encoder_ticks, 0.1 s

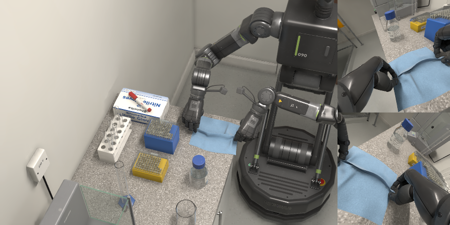R joints 0 42 15 121 41 -83 12, 404 -397 15, 1 0 -100, 100 -3 1, 2, tips 15 33 124, 16 58 126, 7 44 74, -10 40 66, -21 39 60. L joints 67 -6 -88 91 26 -79 103, 404 -226 16, -2 -37 -93, -100 3 0, 0, tips 15 -40 123, 17 -54 124, 7 -45 62, -10 -43 56, -22 -42 51. Torso joints 300. Camera 1657 -26 1650, -61 -24 -76, -32 95 -4
2047,2529,2220,3422,2514,1102,2185,2,15,33,124,16,58,126,7,44,74,-10,40,66,-21,39,60,2813,1974,1049,3078,2349,1148,3223,0,15,-40,123,17,-54,124,7,-45,62,-10,-43,56,-22,-42,51,300

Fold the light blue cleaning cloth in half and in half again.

2046,2528,2216,3420,2513,1099,2185,0,15,38,124,16,52,125,6,44,74,-10,40,66,-21,39,60,2813,1974,1049,3077,2350,1148,3222,0,17,-53,118,19,-42,119,7,-44,63,-10,-42,56,-22,-42,51,300
